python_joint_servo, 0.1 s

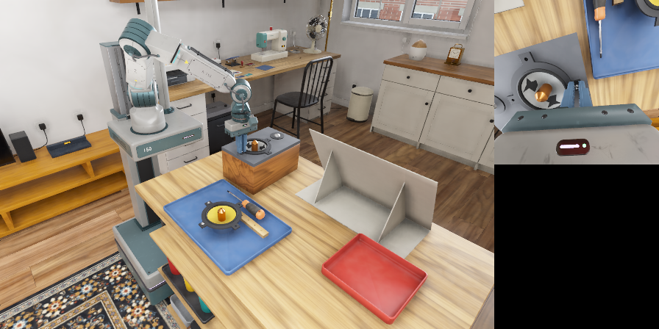R joints 25 45 61 106 -46 58 -119, 529 175 158, 0 0 -100, -10 -100 0, 8. Torso joints 555. Base. Camera 1314 -454 718, -65 54 -53, 64 77 0
arm.servo_j([0.439, 0.783, 1.066, 1.843, -0.798, 1.008, -2.083])
arm.gripper.move(0.008)
torso.move(0.555)
base.move(0.000, 0.000, 0.000)

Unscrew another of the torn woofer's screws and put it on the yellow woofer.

arm.servo_j([0.467, 0.821, 1.121, 1.847, -0.851, 1.040, -2.314])
arm.gripper.move(0.007)
